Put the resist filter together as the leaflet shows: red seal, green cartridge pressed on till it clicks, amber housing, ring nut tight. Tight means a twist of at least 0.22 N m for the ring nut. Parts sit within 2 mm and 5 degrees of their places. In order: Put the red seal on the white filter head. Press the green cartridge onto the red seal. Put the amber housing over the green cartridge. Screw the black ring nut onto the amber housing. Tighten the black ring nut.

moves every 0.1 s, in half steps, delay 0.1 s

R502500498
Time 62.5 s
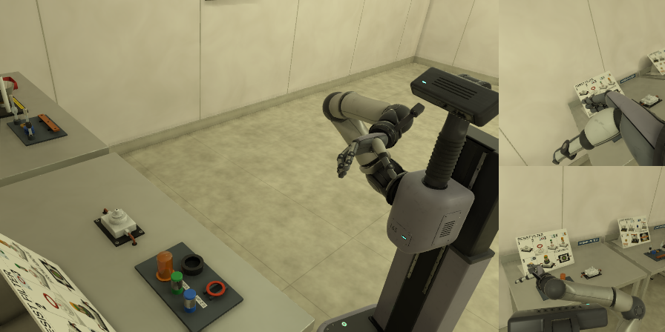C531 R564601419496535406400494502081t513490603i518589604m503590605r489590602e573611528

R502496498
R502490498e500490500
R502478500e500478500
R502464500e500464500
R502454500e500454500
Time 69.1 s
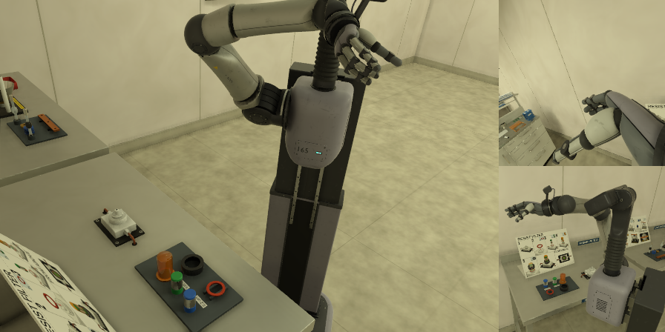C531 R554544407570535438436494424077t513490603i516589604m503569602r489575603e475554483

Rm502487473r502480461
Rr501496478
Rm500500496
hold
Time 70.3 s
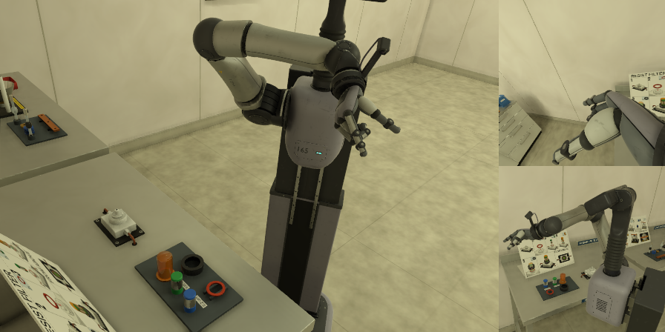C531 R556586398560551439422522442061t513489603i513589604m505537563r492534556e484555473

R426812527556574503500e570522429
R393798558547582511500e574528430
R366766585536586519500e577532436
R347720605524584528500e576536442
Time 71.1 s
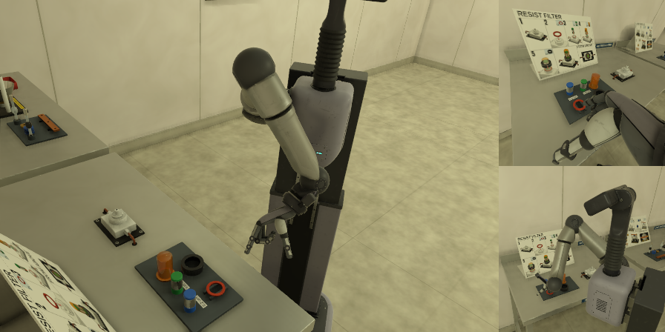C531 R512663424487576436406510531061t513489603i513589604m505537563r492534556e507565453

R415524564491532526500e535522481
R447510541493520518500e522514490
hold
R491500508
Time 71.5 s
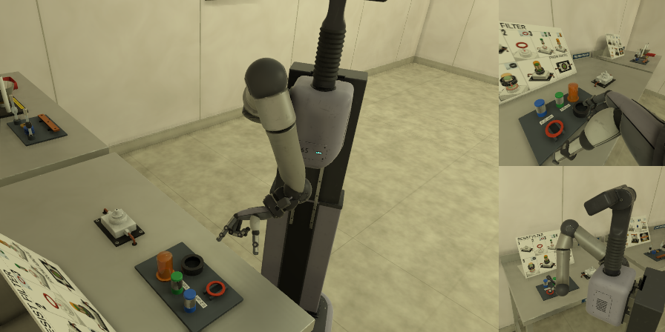C531 R500666433469571436410501544061t513489603i513589604m505537563r492534556e511568451

hold
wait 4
R504498499
hold
hold
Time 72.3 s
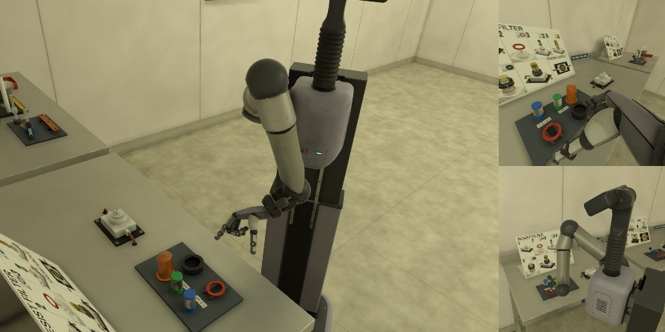C531 R499666433468570436411500545061t513489603i513589604m505537563r492534556e512568451

hold
R497510493
R490526482t500506502i500494502m500500499r500500499
R479546467502500500500t500503501i500497501m500499500r500499500
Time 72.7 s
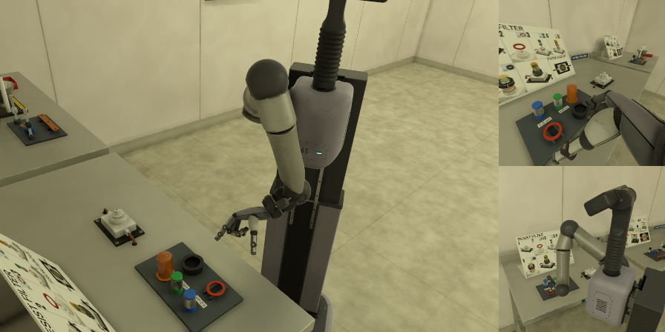C531 R499667432468570436411500545059t513491604i513588604m505537562r492534555e512570450

R473560456t500508501i500493501r500499500
R468566451t500505500i500495500r500500501
R466566454502500500500t500508500i500493500
R472554461t500504500i500496499m500501500
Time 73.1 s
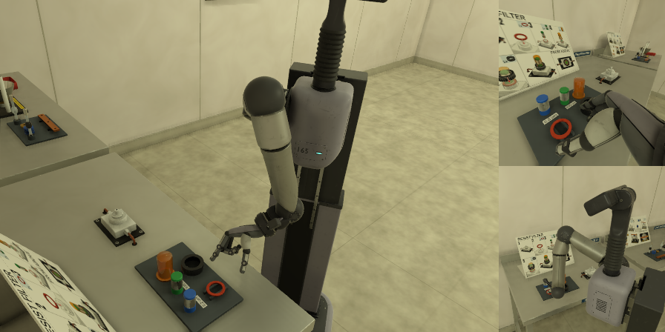C531 R494677425468571437411500545047t513498605i513578607m505536563r492533556e511577447

R478542472t500504500
R489524484t500503500i500501499
Rt500505500i500498500r500500499
Rt500513500i500488500m500500497r500500498
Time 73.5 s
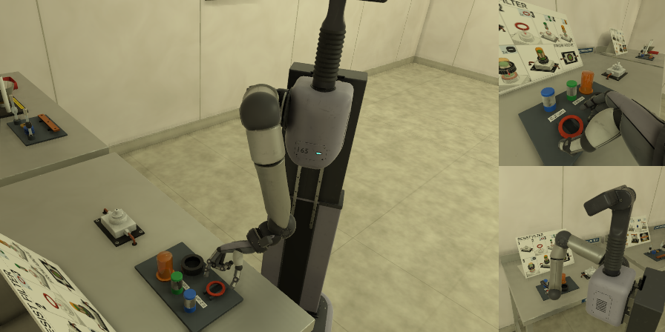C531 R491684420468571438411500545041t513503605i513576606m505537563r492534556e509584444

Rt500503500i500497500m500500499r500500499
Rt500497500i500503500m500500501
Rr500500501
Rm500500501
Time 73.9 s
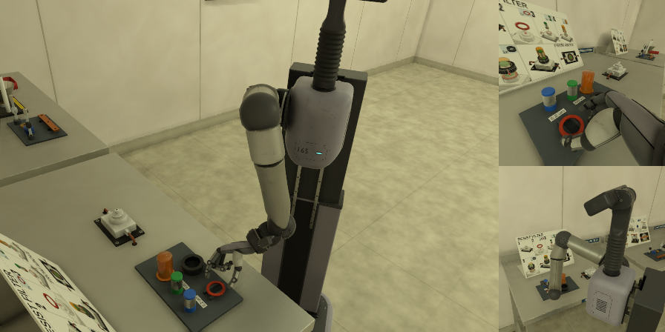C531 R491684420468571437411500545037t513506605i513574606m505537562r492534555e509584444

R500504498
R499514494
R497524493
R496526491
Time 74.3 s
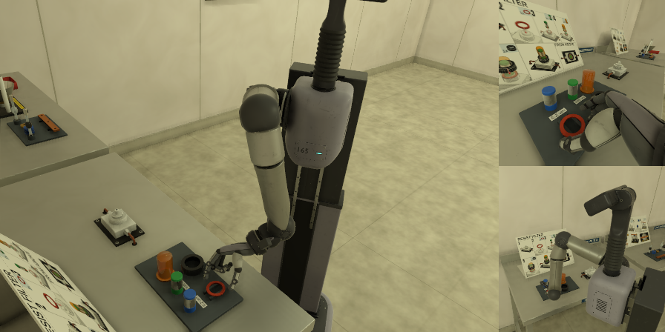C531 R490685420468571437411500545039t513504605i513574606m505537563r492534556e509585444

R497520494
hold
hold
hold
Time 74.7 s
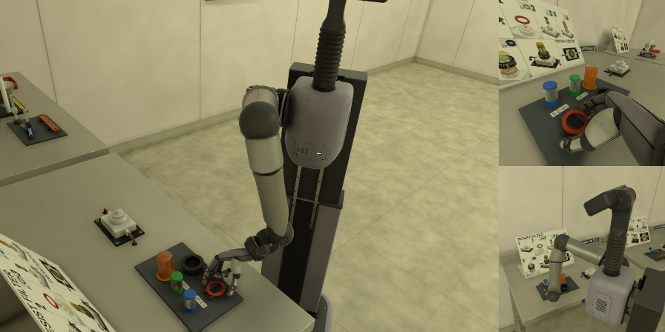C531 R490688418468571437411500545039t513504605i513574606m505537563r492534556e509589443

Rt500503500i500499500
Ri500498500
Rt500503500
Rt500503500i500498500
Rt500503500
Rt500503500i500498500
Rt500503500i500498500
Rt500503500
Rt500503500i500497500
Rt500504500
hold
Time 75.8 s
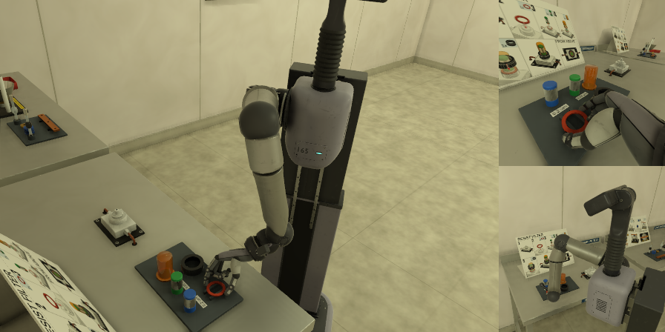C531 R490688419468571437411500545029t513512605i513569606m505537563r492534556e509589443

Rt500501500i500499500
Rt500504499i500495499m500500498r500500498
Rm500500497
Rt500506499i500494499r500500497
Rm500500497
Rt500507500r500500498
Rm500500497r500500498
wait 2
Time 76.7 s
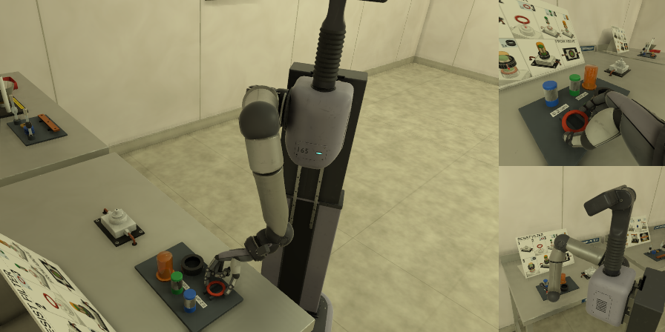C531 R490688419468571437411500545027t513513605i513568605m505537557r492534551e509589443

Rt500506499i501494500m500500499r500501499
hold
R500498500
R500492500
R500484500
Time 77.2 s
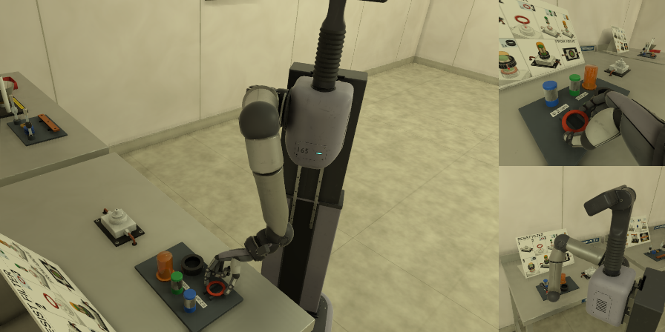C531 R490688418468571437411500545027t513514605i513568605m505537556r492535550e509589443

R502476502
R502470502
R502468502
R500468500
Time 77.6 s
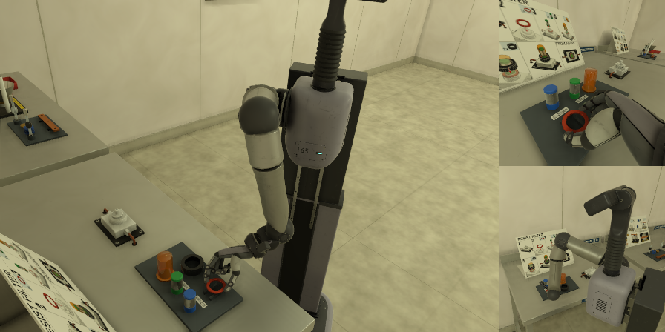C531 R490685418469571437411500545027t513514605i513568605m505537556r492535550e509586443

R500476502
hold
hold
hold
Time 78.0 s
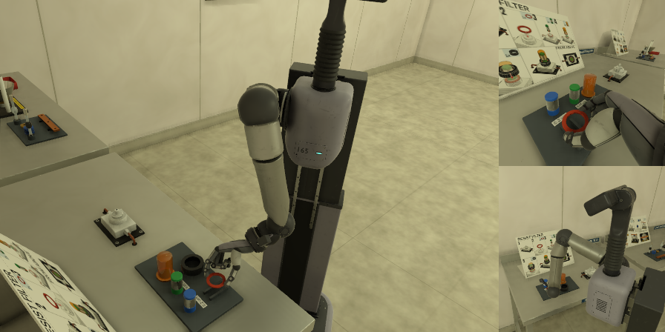C531 R490681419468571437411500545027t513514605i513568605m505537556r492535550e508582445

hold
R500484500
R498470500
R493454505
R484448511
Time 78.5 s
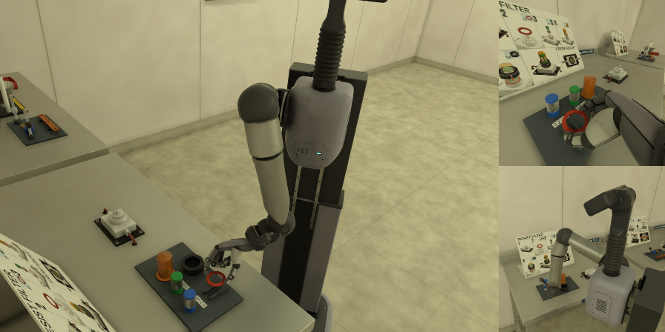C531 R490679418468571437411500545027t513514605i513568605m505537556r492535550e508580446

R466448525
R448456539500498500500
R431466552
R418476559
